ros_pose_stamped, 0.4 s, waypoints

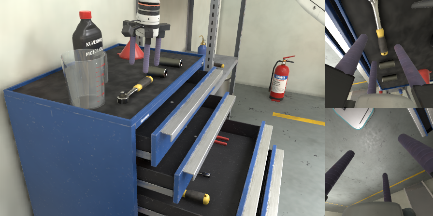R 429 70 1213, 0 0 -100, 0 100 0, 116. L 482 854 1047, 0 8 -100, -1 100 8, 75. Camera -294 454 1329, 82 36 -45, 41 -91 2
right_pose: {position: {x: 0.4291, y: 0.0696, z: 1.2130}, orientation: {x: 0.000, y: -1.000, z: 0.001, w: 0.001}}
right_gripper: {position: 0.1160}
left_pose: {position: {x: 0.4819, y: 0.8541, z: 1.0467}, orientation: {x: 0.003, y: -0.999, z: -0.042, w: 0.002}}
left_gripper: {position: 0.0750}

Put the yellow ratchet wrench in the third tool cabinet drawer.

right_pose: {position: {x: 0.4289, y: 0.0700, z: 1.2130}, orientation: {x: 0.000, y: -1.000, z: 0.000, w: 0.001}}
left_pose: {position: {x: 0.4814, y: 0.8553, z: 1.0431}, orientation: {x: 0.004, y: -0.999, z: -0.043, w: 0.001}}
